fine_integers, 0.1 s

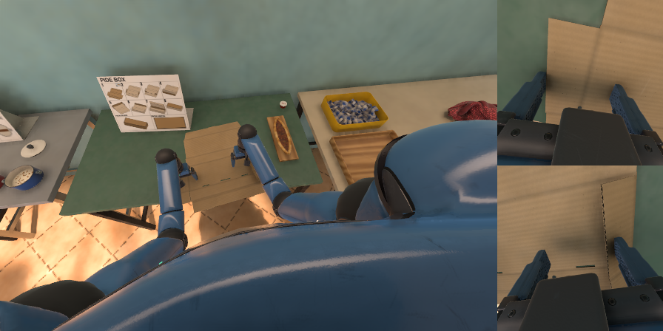R 509 -123 47, 0 12 -99, -2 -99 -12, 94. L 516 181 14, 1 -2 -100, -2 -100 2, 94. Base. Camera 90 -20 800, 45 -15 -88, -31 -95 0
50934,-12328,4685,-30222,380,-16,9400,51628,18126,1418,31262,-309,86,9357,0,0,0

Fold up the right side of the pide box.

50967,-12094,4327,-30079,350,59,9400,51613,18073,1141,31316,-317,47,9400,3,5,7
